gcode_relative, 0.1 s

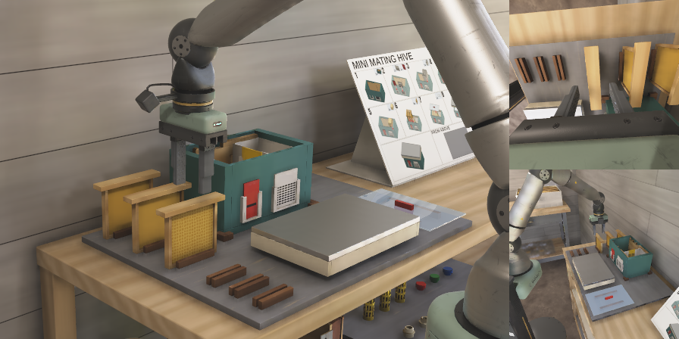R 388 -409 151, 1 0 -100, 51 -86 1, 50. Base. Camera 638 780 554, -27 -91 -30, -96 28 3

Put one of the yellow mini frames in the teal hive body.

G91 G1 X0.3 Y0.1 Z-9.0 A0.1 B0.5 C-0.5 S40.5
